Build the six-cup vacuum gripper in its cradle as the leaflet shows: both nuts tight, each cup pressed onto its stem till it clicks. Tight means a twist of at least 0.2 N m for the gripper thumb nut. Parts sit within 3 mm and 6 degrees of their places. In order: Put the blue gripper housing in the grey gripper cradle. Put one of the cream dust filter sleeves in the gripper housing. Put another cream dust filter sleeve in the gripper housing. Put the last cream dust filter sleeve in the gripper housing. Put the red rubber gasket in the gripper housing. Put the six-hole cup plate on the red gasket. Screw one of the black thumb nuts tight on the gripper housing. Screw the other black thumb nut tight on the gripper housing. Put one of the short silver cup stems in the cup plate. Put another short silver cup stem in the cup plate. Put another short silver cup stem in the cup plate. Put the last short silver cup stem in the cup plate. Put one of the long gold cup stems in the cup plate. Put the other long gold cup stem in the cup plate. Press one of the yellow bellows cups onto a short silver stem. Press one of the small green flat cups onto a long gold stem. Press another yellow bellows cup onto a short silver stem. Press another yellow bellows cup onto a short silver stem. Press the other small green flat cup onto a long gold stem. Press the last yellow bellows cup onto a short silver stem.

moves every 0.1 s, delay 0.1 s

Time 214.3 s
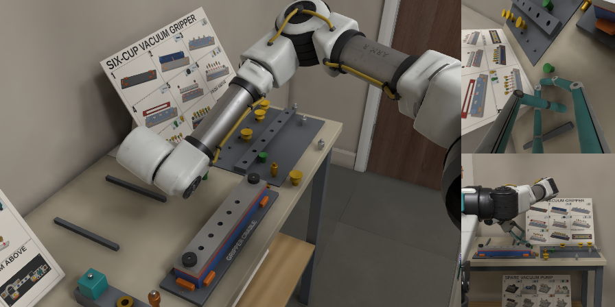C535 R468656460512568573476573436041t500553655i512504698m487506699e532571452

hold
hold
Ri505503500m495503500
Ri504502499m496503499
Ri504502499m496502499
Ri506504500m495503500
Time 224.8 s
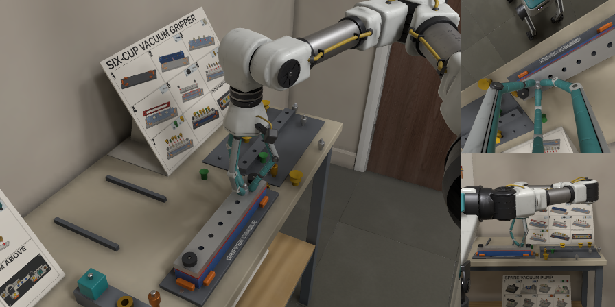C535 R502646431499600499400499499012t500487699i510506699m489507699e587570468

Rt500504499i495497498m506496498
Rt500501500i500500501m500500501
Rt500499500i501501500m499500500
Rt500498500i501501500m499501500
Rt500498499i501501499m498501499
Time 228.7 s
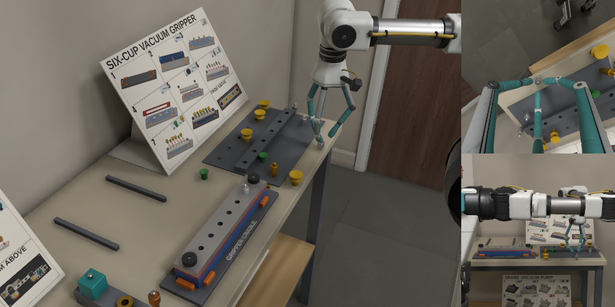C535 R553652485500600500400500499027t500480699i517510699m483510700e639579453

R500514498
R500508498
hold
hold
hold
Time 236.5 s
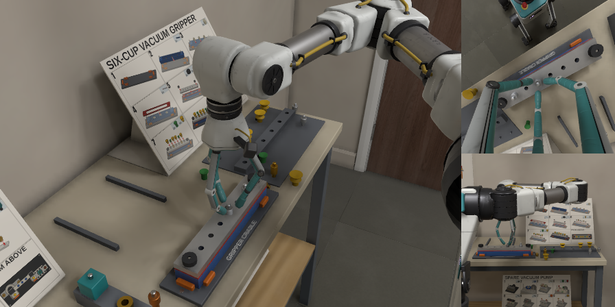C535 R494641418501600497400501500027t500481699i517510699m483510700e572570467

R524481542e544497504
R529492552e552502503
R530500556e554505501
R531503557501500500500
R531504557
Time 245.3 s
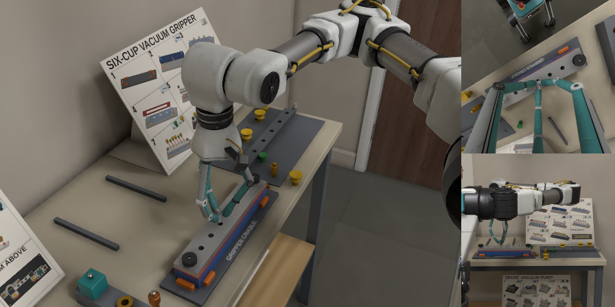C535 R489642408499600500400499499012t500490699i512507699m489507699e562575466

R504502500499500505500
R501502499
R500503499
R501504498
R501505499
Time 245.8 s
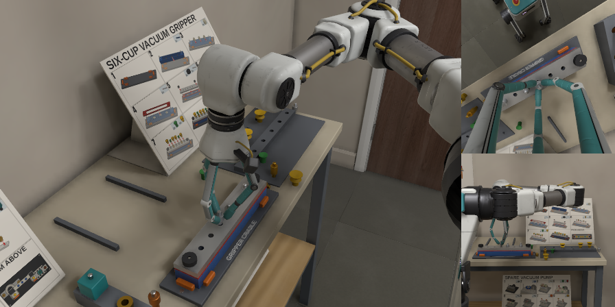C535 R490643408493600499400493499012t500490699i512507699m489507699e566576466

R500505499
R500504499
R500503498
hold
hold
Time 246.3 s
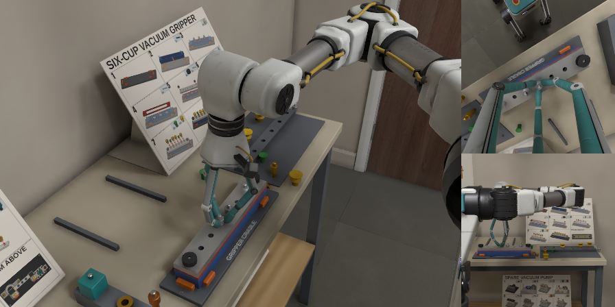C535 R490646408493600499400493499012t500490699i512507699m489507699e566578466

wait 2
Rt500505498i489496496m510496496
Rt500502500i496499499m504499499
Rt500499500i501500500m499500500
Rt500499500i501500500m499501500
Rt500498500i502501500m499501500
Rt500498500i502501500m498501500
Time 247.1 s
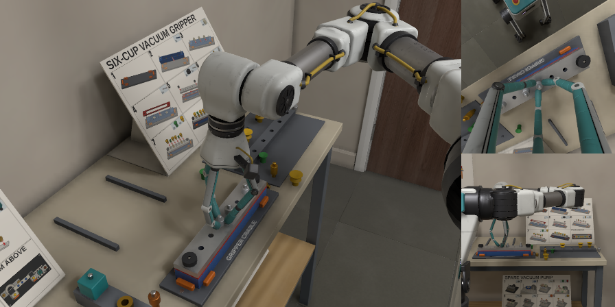C535 R490646408493600499400493499016t500488699i513508699m487508699e566578466

Rt500493500i505503500m496503500
Rt500493500i503502500m496502500
Ri502501500
hold
R500497499
R501488500
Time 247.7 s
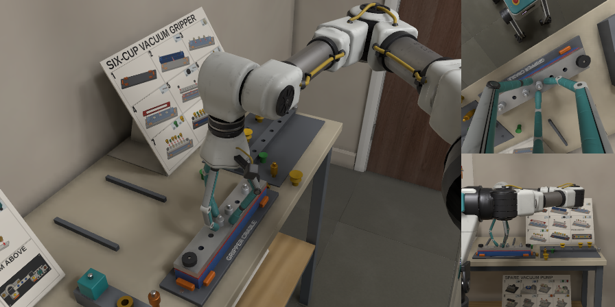C535 R490646408493600499400493499027t500480699i517510699m483510699e566578466

R503477505500501500500
R509473520500506500500
R516476537500511500500
R522486551500515499500e550494506
R525495557500517499500e554498504
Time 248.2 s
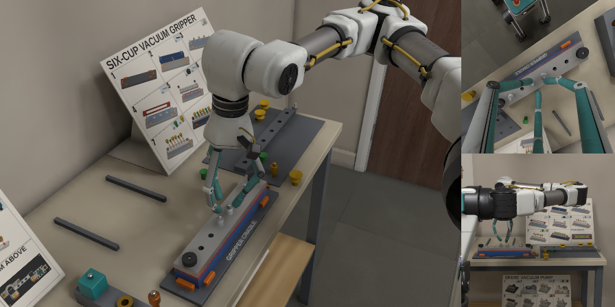C535 R493638415493600499400493505027t500480699i517510699m483510699e572575468

R526501559500518499500e552501501
R526504560501518499500
R525504560501518499500
R525504560501518499500
R525504560500518499500
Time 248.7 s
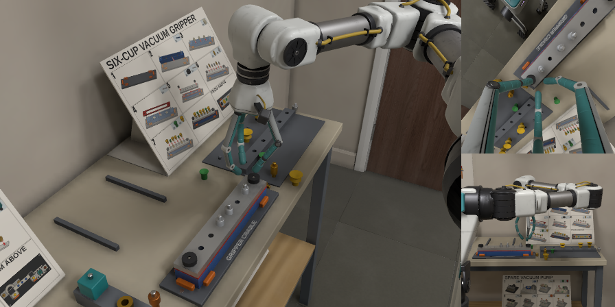C535 R505639444494600501406495534027t500480699i517510699m483510699e599575468

R526504560500518499500
R526504560500518498500
R526504560500518498500
R525504560501518499500
R525504560501518499500
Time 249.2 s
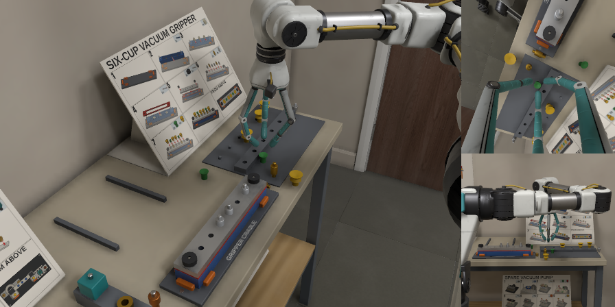C535 R517641472497600501419497559027t500480699i517510699m483510699e612577465

R526503560501518499500
R526503560500518499500
R526504560500518499500
R525504560500518500500
R525503560500518500500e496497502
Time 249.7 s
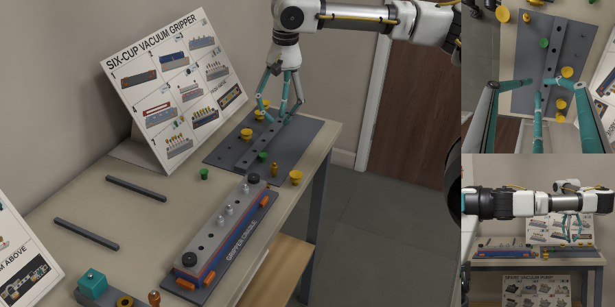C535 R529644500499600500439499579027t500480699i517510699m483510699e615577464

R525503560500518499500
R525503559501517499500
R524505555501516499500
R520507543501513499500
R514507530501510500500
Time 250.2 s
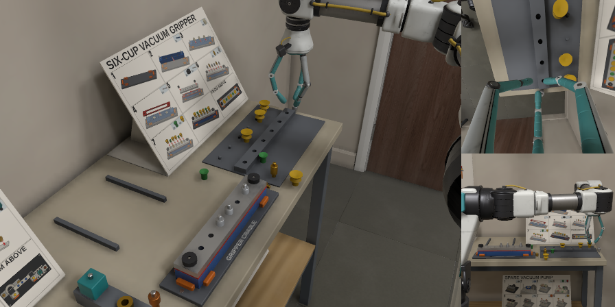C535 R540646526500600499462500592027t500480699i517510699m483510699e610577466

R507506516
R503504506
R500502500
hold
hold
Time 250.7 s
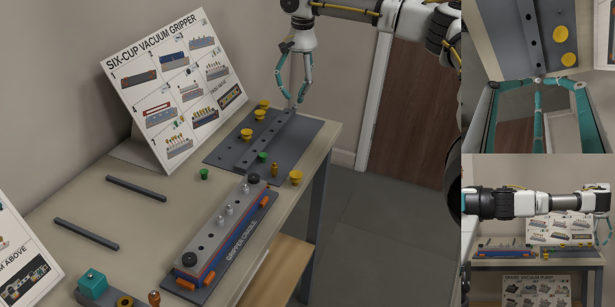C535 R542649533499600500468500595027t500480699i517510699m483510699e608577466

R501499498
hold
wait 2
R500506498t500498500i501500500m499500500
R499513498
R499517498
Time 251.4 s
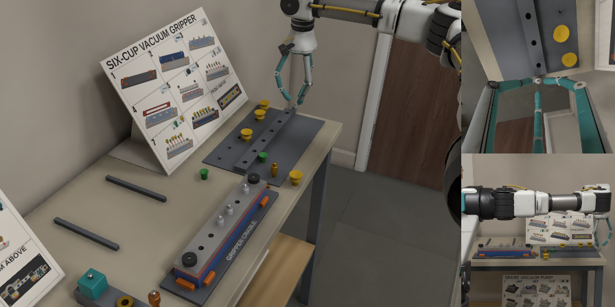C535 R542651533500600500468500595029t500479699i518510699m482510700e609578466

R499514498
R500508498
R501502498500500500500
hold
hold
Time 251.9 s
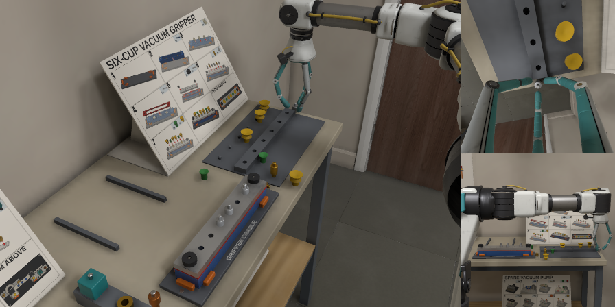C535 R542656532500600500468500595030t500478699i518510700m482510700e608579466

hold
Rt500503500i497499500m503499500
Rt500505500i496498500m504498500
Rt500505500i496498500m504497500
Rt500505500i496497500m504497500
Rt500505500i496497500m504497500
Rt500505500i496497500m505498500
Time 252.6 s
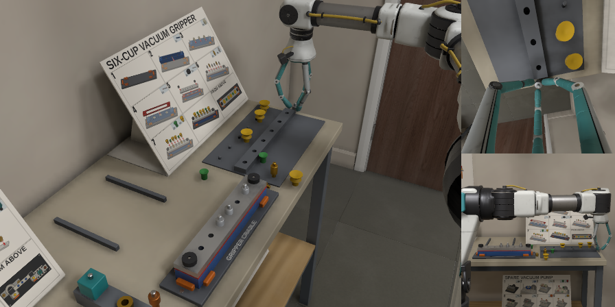C535 R542656532500600500468500595016t500486700i513507700m487507700e608579466

Rt500505500i495498500m505498500
Rt500503499i495497498m505498498
Rt500507497i490494496m509494496
Rt500509496i487492494m513492494
hold
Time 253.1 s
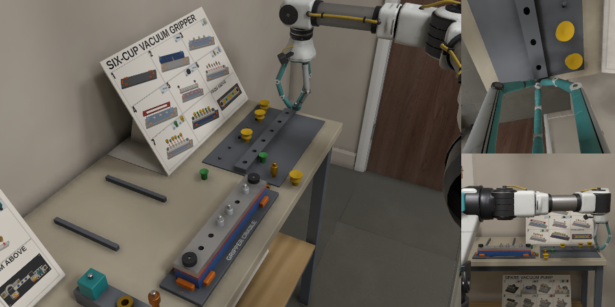C535 R542656532500600500468500595013t500488699i511506700m489506700e608579466

Ri487493495m512493495
hold
hold
R500487498
R498476495
R493465482500499500500
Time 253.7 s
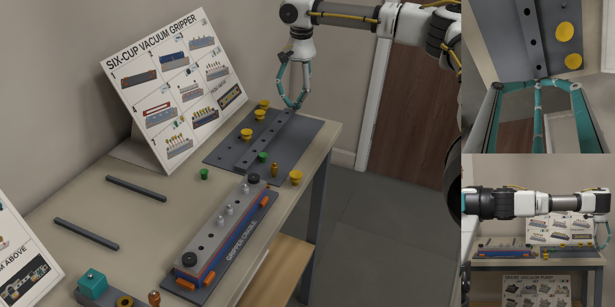C535 R542654532500600500468500595012t500488699i511506700m489506699e608579466

R487463467500498500500
R481471452
R477481443500498500500
R474489439499497500500
R474491438499497500500
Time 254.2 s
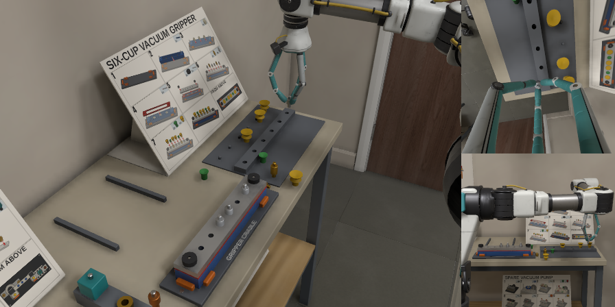C535 R534642515500600501466499594012t500488699i511506700m489506699e613577465

R474492437499497500500e498497501
R474493437e496497501
R473493437499498500500e490497503
R474494437499498500500e488498503
R474494437499497500500
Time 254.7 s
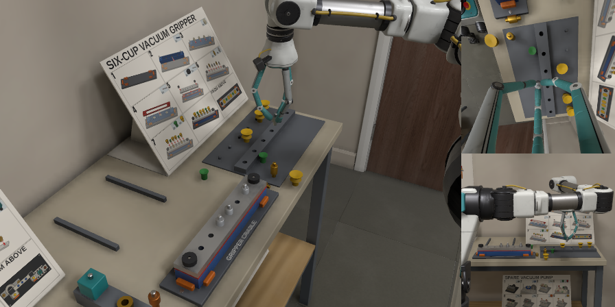C535 R522639488500600501462499592012t500488699i511506700m489506699e612576465

R474493437499497500500
R474493437
R473493438499498500500
R474493437500497500500
R474493437500497500500e466495504
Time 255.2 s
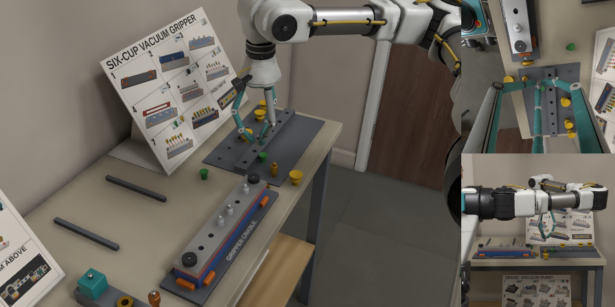C535 R510637460500600500459500591012t500488699i511506700m489506699e602575467

R474493437499497500500i487494495e463494503
R474493438499498500500e458494501
R474494438499498500500e457495500
R474493437499498500500
R474494437500497500500
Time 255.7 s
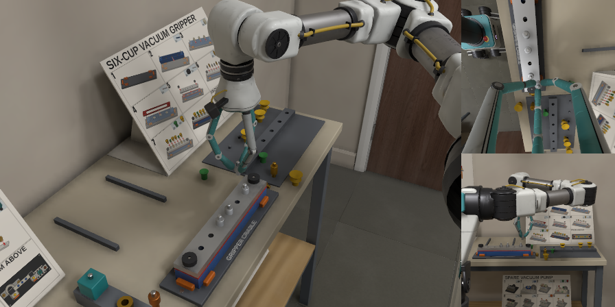C535 R497634430500600500455500589012t500488699i511507700m489506699e579572468

R474493437500497501500
R474494437
R474495438499498501500e448492485
R475503441499497500500e448497482
R478512447e454503482
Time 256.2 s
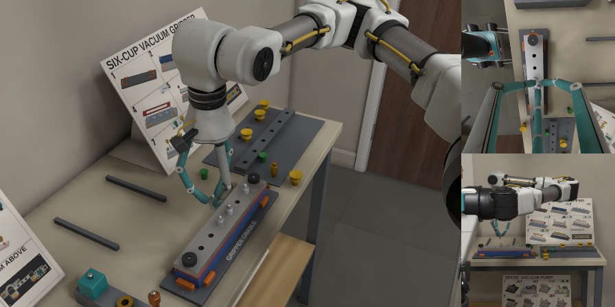C535 R485632405500600500452500588012t500488699i511507700m489506699e558570464

R486521463499498500500
R493523481
R499518494500499501500
R501511498
Rt500507498m513494495
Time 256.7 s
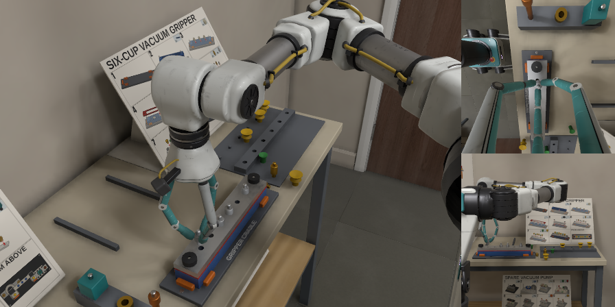C535 R480641393500600500449500586012t500488699i511507700m489506699e544573459

hold
hold
hold
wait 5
R501500498501500500500
R501502497503500500500
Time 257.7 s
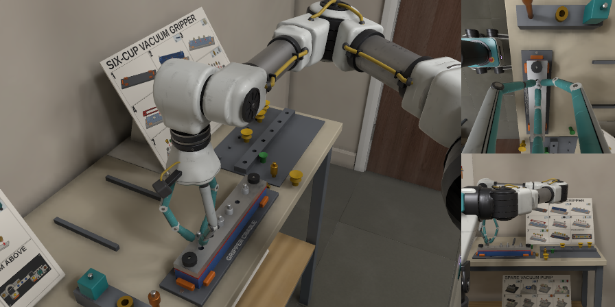C535 R481642393500600500449500586012t500488699i511506700m489506699e544574459

R502502496
R501501497502500500500
R501501498
hold
R501502498i487493494m513495495
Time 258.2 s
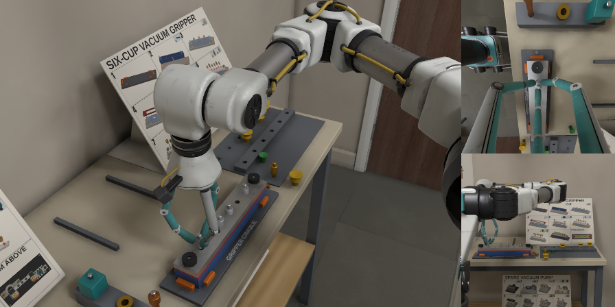C535 R481643393500600503449497586012t500488699i511506700m489506699e543574458

R500502498
R500504499
R500504499
R500505499
R500504499
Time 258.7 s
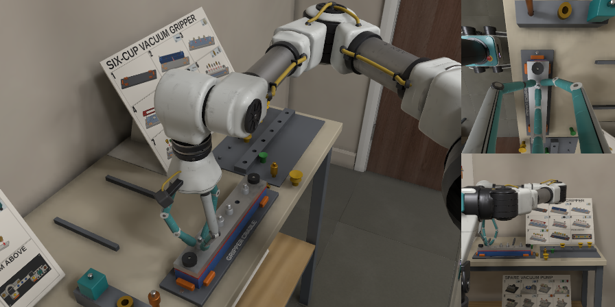C535 R481645393500600503449498586012t500488699i511506699m489506699e543575458

R501503499
hold
R500500499
hold
hold
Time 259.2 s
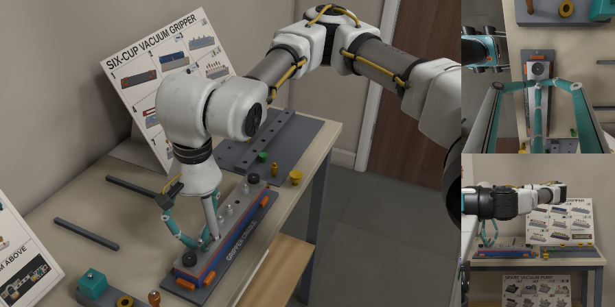C535 R481646393500600503449498586012t500488699i511506699m489506699e543576458

hold
Rt500505498i490496496m510496496
Rt500502499i496499499m503499499
Rt500499500i501500500m499500500
Rt500499500i501501500m499501500
Rt500498500i502501500m499501500
Rt500498500i502501500m498501500
Rt500495500i504502500m496503500
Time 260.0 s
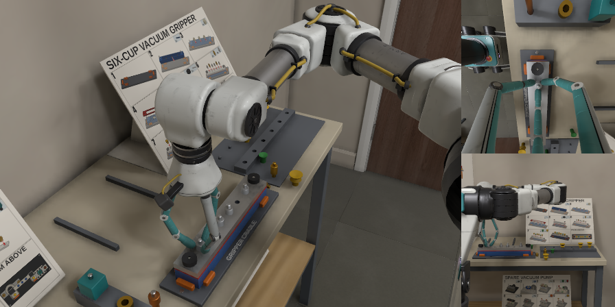C535 R481646393500600503449497586017t500486699i513507699m487507699e543576458

Ri503502500
Rm497502500
Rt500499500i501501500
R501498499t500499500
R502489500
R504480504
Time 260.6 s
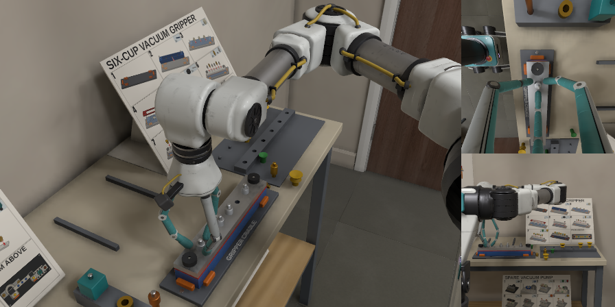C535 R481646393500600503449497586026t500481699i517510699m483510699e543576458

R511476517500497500500
R520479532500493500500
R527486544500490500500
R531492550500489500500e561498520
R532497551499488499500
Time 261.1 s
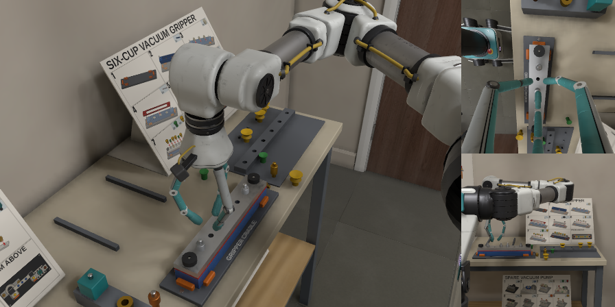C535 R488638405499600503442497581027t500480699i517510699m483510699e560572465

R532498551499488499500
R532498551500488499500
R531498551500489499500
R531498551500489500500
R531499551500489500500
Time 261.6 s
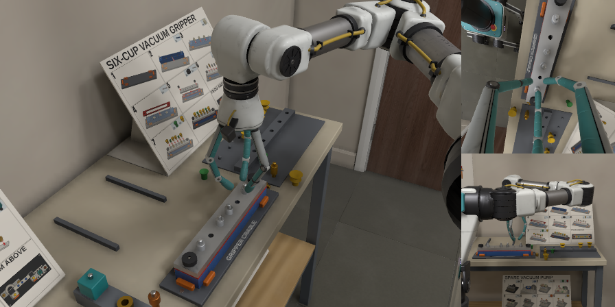C535 R501637426499600501429499571027t500480699i517510699m483510699e582574468

R532499551500488499500
R531500551501488499500
R529505548501488499500
R527511543500489499500
R519518530500492499500
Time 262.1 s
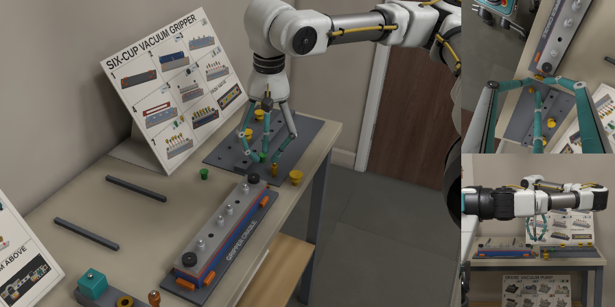C535 R516638452500600500417500555027t500480699i517510699m483510699e608576466

R510520516500494500500
R504516505
R501509500
hold
R500501498
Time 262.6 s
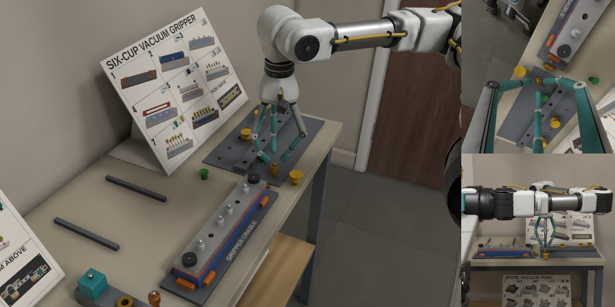C535 R520646458500600500413500549027t500480699i517510699m483510699e612577465

hold
hold
hold
R500507498
R500515498
R500518498
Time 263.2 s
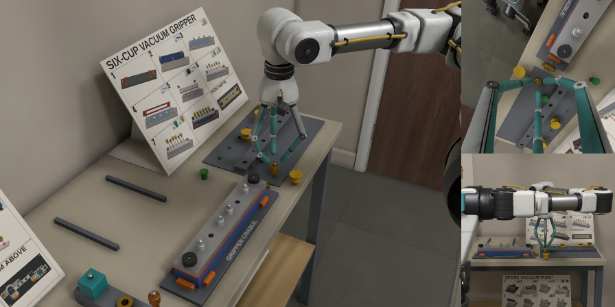C535 R520648458500600500413500549027t500480699i517510699m483510699e612578465

R500515499
R500509499
R500503499501500500500
hold
hold
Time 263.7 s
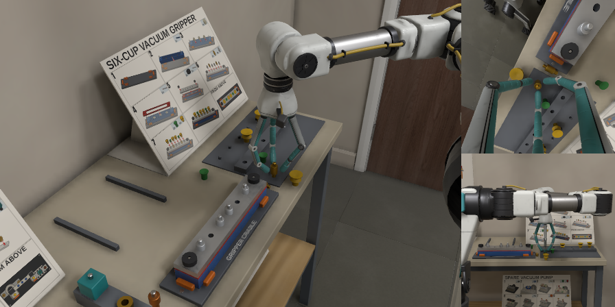C535 R520653458500600500413500549027t500480699i517510699m483510699e612579465

Rt500502500i498499500m502499500
Rt500504500i496498500m504498500
hold
Rt500504500i496498500m504497500
Rt500504500i496498500m504497500
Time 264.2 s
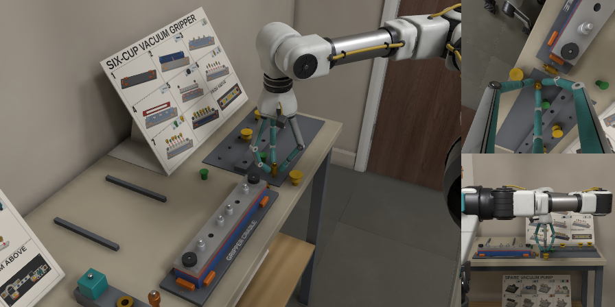C535 R520653458500600500413500549018t500485699i513508699m487508699e612579465

Rt500504500i496498500m504497500
Rt500499500i496498500m501500500
Rt500502499i496498498m505497498
Rt500507497i491495496m510494496
Rt500509497i491495496m511494495
